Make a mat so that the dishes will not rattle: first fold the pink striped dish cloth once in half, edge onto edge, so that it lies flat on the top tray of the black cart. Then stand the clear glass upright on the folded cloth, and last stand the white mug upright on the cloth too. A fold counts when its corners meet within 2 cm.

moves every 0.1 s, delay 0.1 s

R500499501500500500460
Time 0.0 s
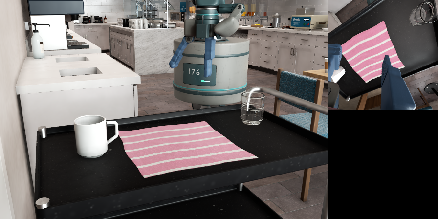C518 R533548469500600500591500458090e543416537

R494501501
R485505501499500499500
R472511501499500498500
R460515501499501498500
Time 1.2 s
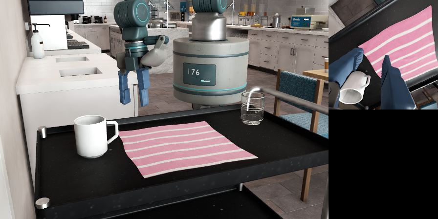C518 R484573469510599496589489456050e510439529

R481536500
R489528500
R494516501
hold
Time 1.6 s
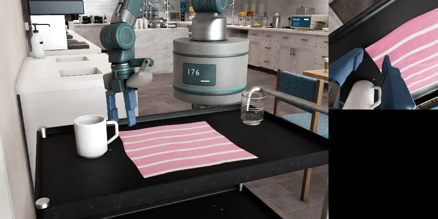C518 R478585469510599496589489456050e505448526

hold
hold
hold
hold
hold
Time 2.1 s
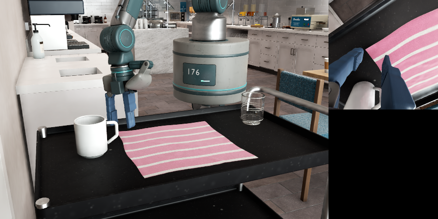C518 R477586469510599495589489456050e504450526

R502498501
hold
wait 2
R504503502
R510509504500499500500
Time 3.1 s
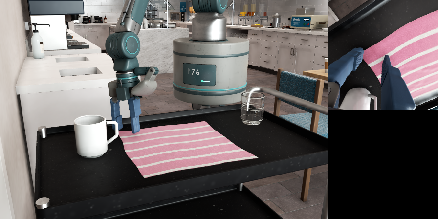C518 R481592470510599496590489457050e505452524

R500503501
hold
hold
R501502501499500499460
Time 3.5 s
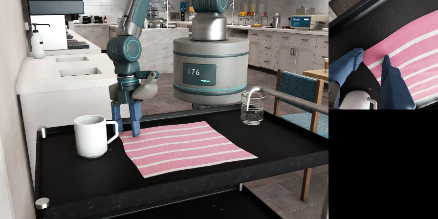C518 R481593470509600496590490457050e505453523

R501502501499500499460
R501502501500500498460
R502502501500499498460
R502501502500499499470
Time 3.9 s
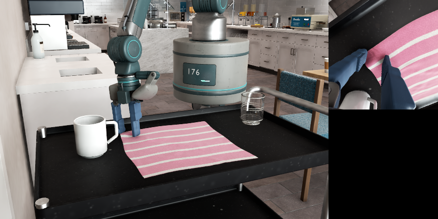C518 R481594470509600496590490457030e505454523

R501501502
hold
hold
R501499502
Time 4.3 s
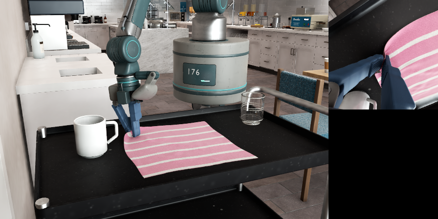C518 R481594470509599496590490458002e505454523

R502490503500499500500
R504478504500498500500
R505465506499496500500
R508458508500494500500
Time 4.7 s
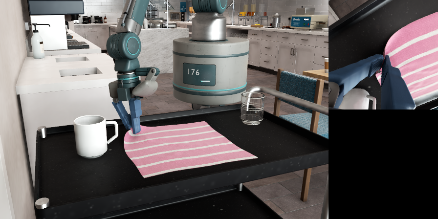C518 R481590471510599496591490459002e506450525

R511456509500492499500
R517460507501489499500
R526468501501483499500
R534475496501478499500
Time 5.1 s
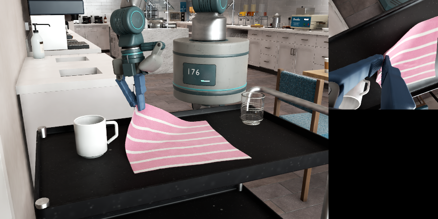C518 R486572474511599496595489470002e511436531

R540481493500476499500
R542486493500475499500
R540491498500475498500
R537497502500475498500
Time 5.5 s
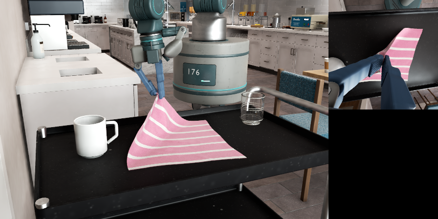C518 R504564471512599501599488509002e523429530

R535500505500475498500
R534502507500476499500
R529502507500480499500
R523501506501484499500
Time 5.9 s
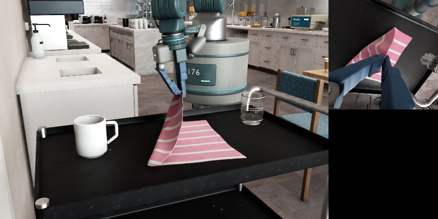C518 R519564473512599506589486543002e530427528

R512500503
hold
hold
hold
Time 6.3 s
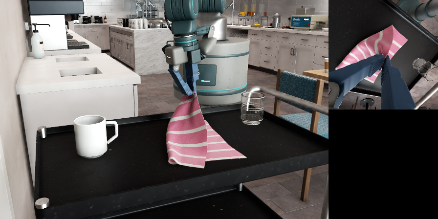C518 R524565473512599508584485552002e532427528

R500499502499499500500
hold
R500499501500500500500
hold
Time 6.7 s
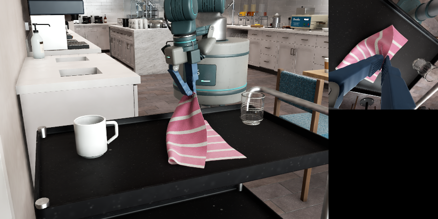C518 R523565474512599507584486552002e532427528

hold
hold
R502498501500499500500
R507495500500495500500
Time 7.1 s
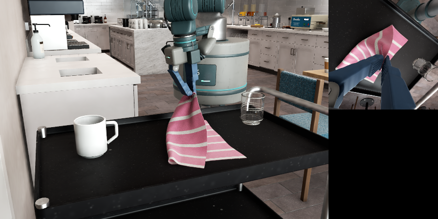C518 R524565474513599508584485552002e532427528

R514491499500491500500
R522488498500486499500
R527487498501483499500
R530488498501481499500
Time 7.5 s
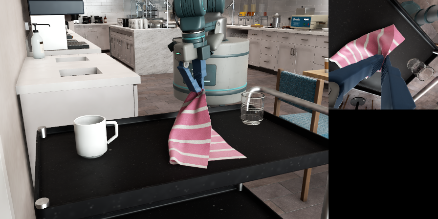C518 R531561473512599510575485565002e536426528

R531491500501481499500
R527495501500484499500
R520497502500488499500
R511498502
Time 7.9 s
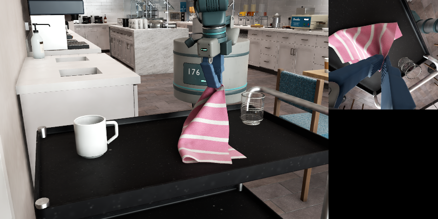C518 R544558472509599514555483582002e545424528

hold
hold
hold
R499499502500499500500
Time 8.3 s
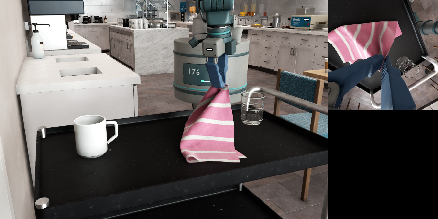C518 R545558472509599514554483583002e545424528

hold
hold
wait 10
R506504510500499500500
R509510519500497500500
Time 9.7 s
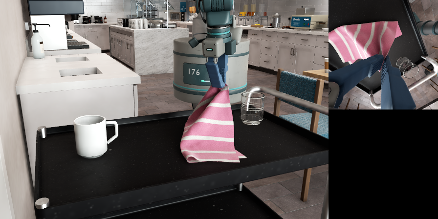C518 R545559472509599514553483583002e545425528

R501514526500496500500
R488515529500496499500
R478517530500496499500
R475519528500497500500
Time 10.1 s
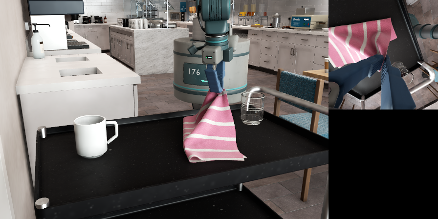C518 R544565483509598515548483586002e545424528

R479524524
R484529520
R490534514
R495536509
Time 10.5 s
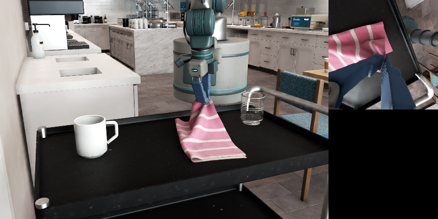C518 R535579493509598515547482587002e537430524

R497534506
R498528505
R499515503
hold
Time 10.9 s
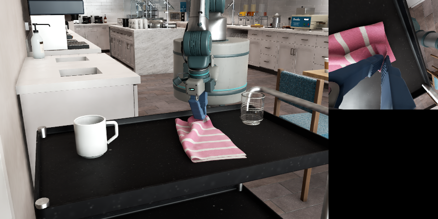C518 R534591494508598516547482587002e536438519

R500498501
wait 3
R499499501
hold
hold
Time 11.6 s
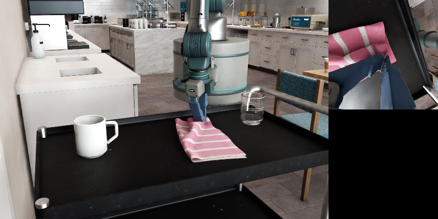C518 R534591494508598515547483587002e536439519

hold
R505490496
R511480489
R518470483
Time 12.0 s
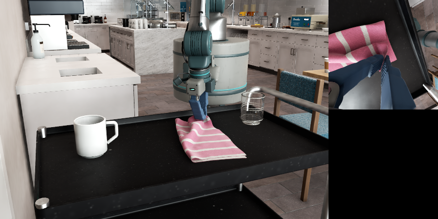C518 R536588492508599515547483587002e538436520

R522464478
R524460476
R519460478
R495468491
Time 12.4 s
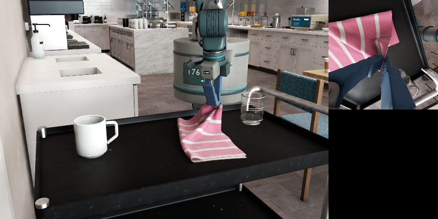C518 R545572482508599515547483587002e545428525

R469479504
R454495510
R455509506
R468527493
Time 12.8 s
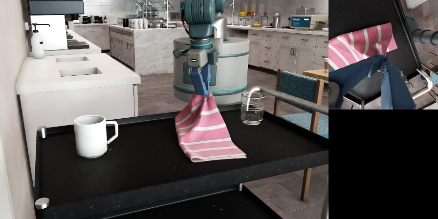C518 R532568484509598515547482587002e539425528

R482538481
R497542478
R510537482
R527522497
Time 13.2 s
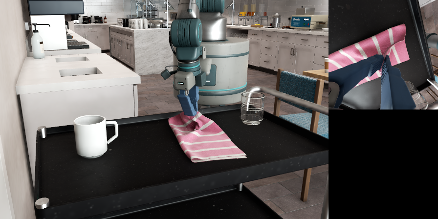C518 R527585475509598516547482586002e533442517

R537508515
R523504533
R502507543
R490509540
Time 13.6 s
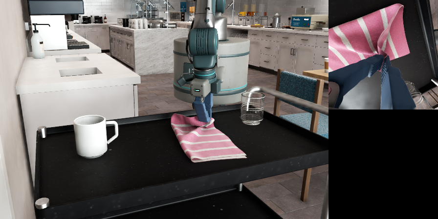C518 R536589484508599515547483587002e539440517

R491506530
R496503517
R499500506
hold
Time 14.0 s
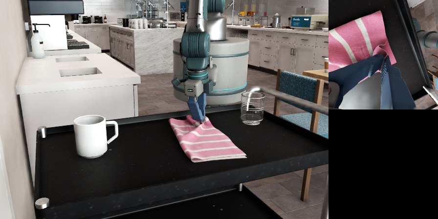C518 R533591495508599515547483587002e535439519

hold
R500499501500500500520
hold
hold
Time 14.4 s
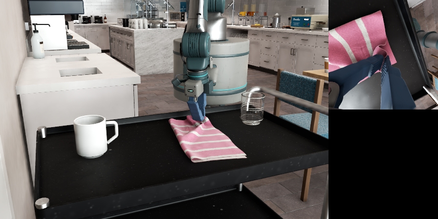C518 R533591494508598515547483586004e535439519

hold
R501498503
R504499509
R509499516
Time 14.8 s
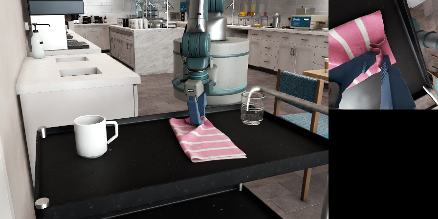C518 R533591495508598515547483587022e535439519

R512500521
R513500523
R513500524
R512500522
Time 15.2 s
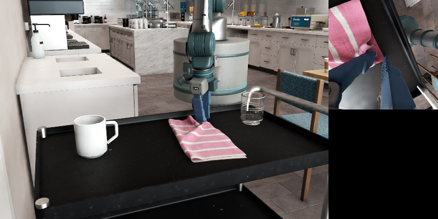C518 R539592504508599515547483587022e538437520

R509502516503500498500
R505504509505500497500
R502503504
R500499502
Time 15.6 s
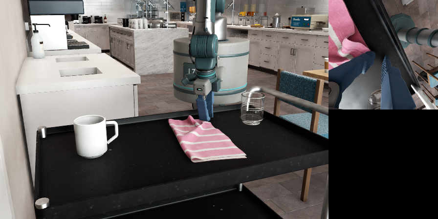C518 R542593509511598519546478586022e539437519

R500490503
R500479502499500501500
R502468502497500502500
R505462502496499502500
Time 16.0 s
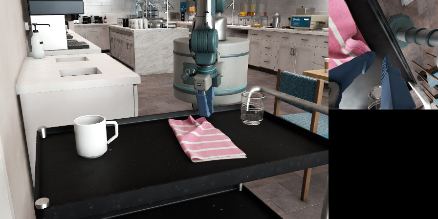C518 R542586509509598517547480586022e540430524

R510458502496497502500
R516457501496495502500
R525458500495494502500
R533463499494494503500
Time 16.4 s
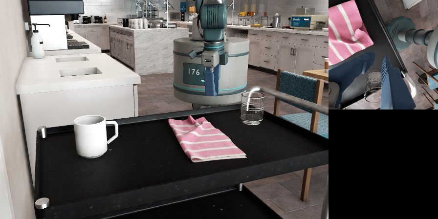C518 R548570509506599512543487589022e546418533

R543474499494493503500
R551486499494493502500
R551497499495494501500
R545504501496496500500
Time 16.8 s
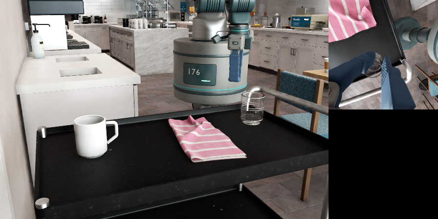C518 R570561509500600502533498594022e563409545

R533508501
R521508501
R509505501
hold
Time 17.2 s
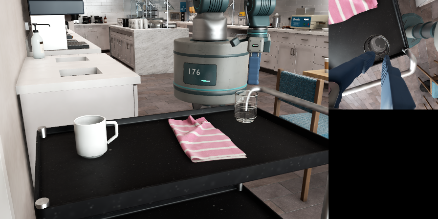C518 R580564508500600500531500595022e570411543

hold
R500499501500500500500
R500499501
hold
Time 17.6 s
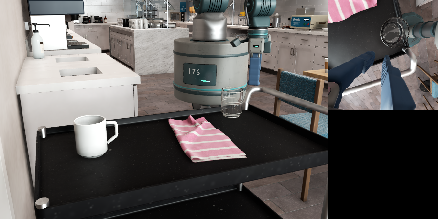C518 R580564508500600500531500595022e570411543

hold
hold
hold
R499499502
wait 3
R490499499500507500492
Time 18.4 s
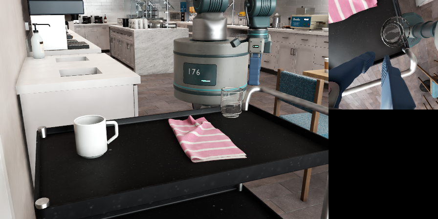C518 R580564509500600500532500595022e570411543

R479499496501516500500
R467500492502525499500
R459500490502531498500
R455500489501535498500
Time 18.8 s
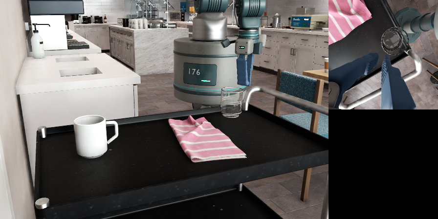C518 R570564506502600502556497583014e565412541

R455502489501535499500
R457507489501533499500
R460513490501530499500
R464523492501522500500
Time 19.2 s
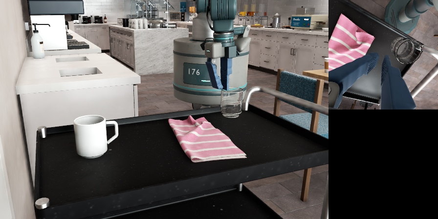C518 R551567501506600503589493545014e551414538

R467531493500513501500
R473535494499508501500
R480535496499506501500
R488532498
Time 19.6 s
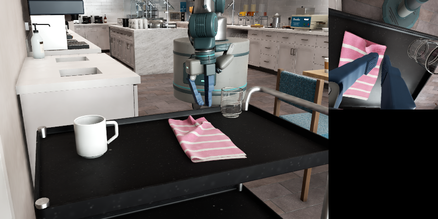C518 R538581497507600502596493526014e540425528

R495528500499501500500
R498521501
R499513501
R500506501
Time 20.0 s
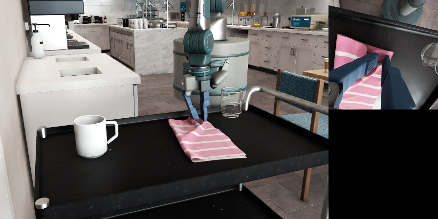C518 R535592497507600502597493524014e536436521

hold
hold
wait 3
R501499501
hold
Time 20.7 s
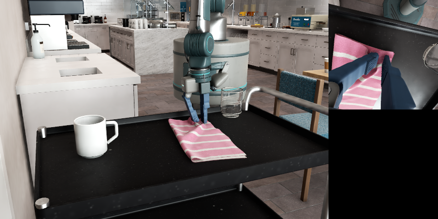C518 R535593497507600501597493524014e536436520

hold
R500498501
hold
R500499501
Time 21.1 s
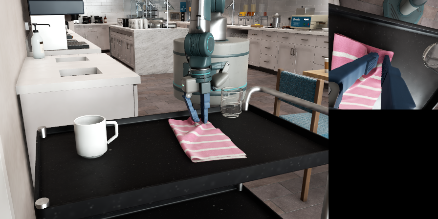C518 R536593497507600501597493524014e536436520

hold
R500499501500500500540
R500500501500500500540
R500501501500500500540
R500501501500500500540
R500501501500500500540
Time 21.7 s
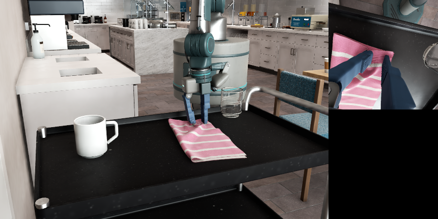C518 R536593497507600502597493524040e536437520

R500502502500500500530
hold
hold
hold
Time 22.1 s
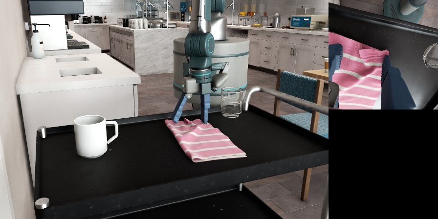C518 R536593497507600502597493524089e536437520

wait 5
R500489501
R501478502
R505465505
R510456508500499501500
R514451511500498502500
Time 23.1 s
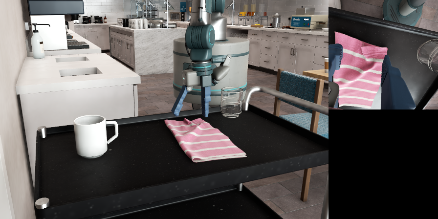C518 R537585497507600501597493524089e538430525

R518452513500498502500
R525458518500499502500
R534466524500498502500
R543479529500498502500
